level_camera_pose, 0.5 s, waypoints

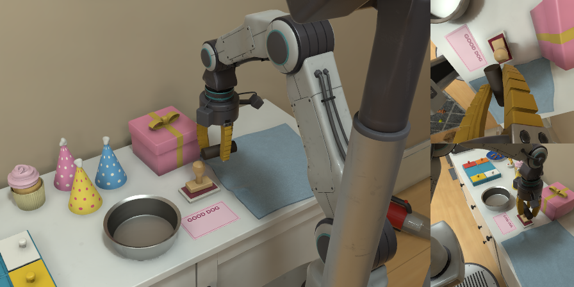R 15 693 971, 0 100 0, -43 0 90, 39. Camera 810, 1 57 82, 100 -1 0
R504673493500600500457500590039

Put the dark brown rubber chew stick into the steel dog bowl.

R470675458500600500457500590029
